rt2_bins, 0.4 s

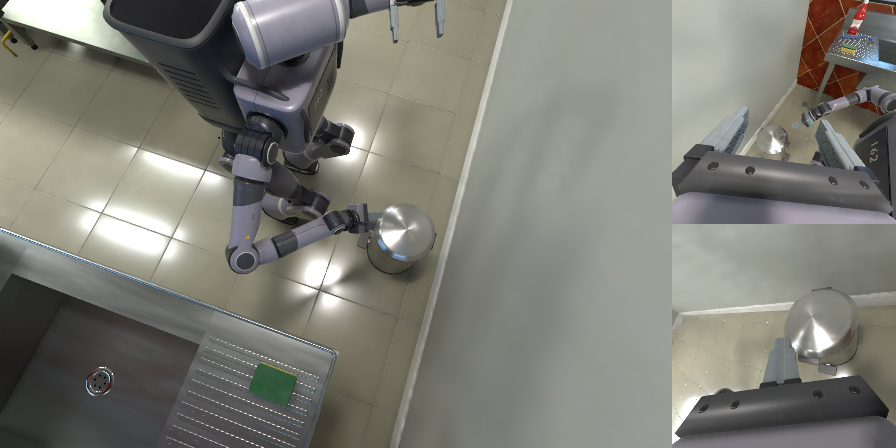R 408 -202 584, 58 54 -61, 37 -84 -40, 0. L 356 91 1078, 39 -79 -47, -92 -38 -11, 94. Camera 387 -614 1742, -8 28 -96, 94 33 1

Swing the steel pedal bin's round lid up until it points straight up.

0 107 131 55 136 129 130 255 128 128 128 128 128 128 0
